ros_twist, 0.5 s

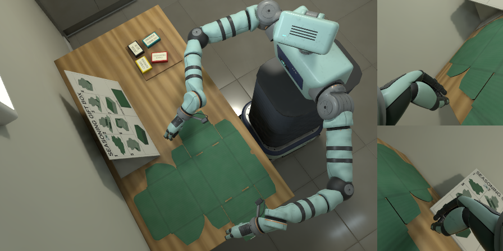R 695 11 926, 33 9 -94, 91 23 34, 5, tips 13 30 105, 18 48 106, 4 48 106. L 663 458 926, 34 -4 -94, -93 10 -34, 4, tips 13 -31 105, 18 -48 106, 4 -48 106. Base. Camera 713 443 2190, -8 -33 -94, -89 45 -9

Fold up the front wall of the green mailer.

right_twist: {linear: {x: -0.009, y: 0.031, z: -0.064}, angular: {x: 0.00, y: 0.00, z: -0.02}}
right_gripper: {position: 0.004}
right_thumb: {thumb_x: 0.000, thumb_y: 0.000, thumb_z: 0.000}
right_index: {index_x: 0.000, index_y: 0.000, index_z: 0.000}
right_middle: {middle_x: 0.000, middle_y: 0.000, middle_z: 0.000}
left_twist: {linear: {x: -0.004, y: -0.025, z: -0.064}, angular: {x: 0.02, y: 0.00, z: -0.02}}
left_gripper: {position: 0.004}
left_thumb: {thumb_x: 0.000, thumb_y: 0.000, thumb_z: 0.000}
left_index: {index_x: 0.000, index_y: 0.000, index_z: 0.000}
left_middle: {middle_x: 0.000, middle_y: 0.000, middle_z: 0.000}
cmd_vel: {linear: {x: 0.000, y: 0.000}, angular: {z: 0.000}}
